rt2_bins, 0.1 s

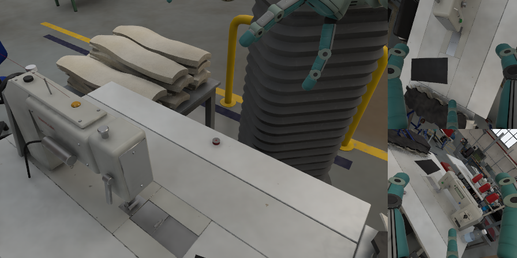R 428 -103 418, 21 97 -16, 96 -17 22, 142, tips 0 -82 147, 71 41 147, -71 41 147. L 333 446 419, 59 5 -80, 2 -100 -5, 142, tips 0 82 147, 71 -41 147, -71 -41 147. Camera 510 860 623, -8 -75 -65, -99 12 -2

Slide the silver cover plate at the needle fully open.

0 128 128 128 128 128 128 0 128 128 128 128 128 128 128 128 128 132 128 127 125 134 124 9 128 122 128 122 131 128 134 131 128
